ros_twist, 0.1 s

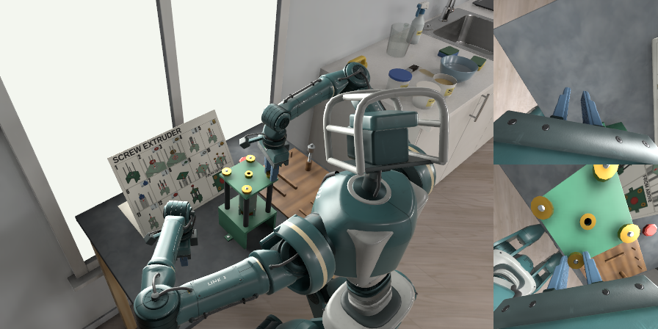R 332 22 254, 0 0 -100, 96 -29 0, 27. L 352 340 85, 1 0 -100, 84 -54 1, 22. Base. Camera -268 654 1090, 55 -49 -68, -65 -76 2

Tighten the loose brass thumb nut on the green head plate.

right_twist: {linear: {x: -0.002, y: -0.004, z: 0.000}, angular: {x: -0.02, y: -0.03, z: -1.97}}
right_gripper: {position: 0.000}
left_twist: {linear: {x: 0.000, y: 0.000, z: 0.000}, angular: {x: 0.00, y: 0.00, z: 0.00}}
left_gripper: {position: 0.022}
cmd_vel: {linear: {x: 0.000, y: 0.000}, angular: {z: 0.00}}
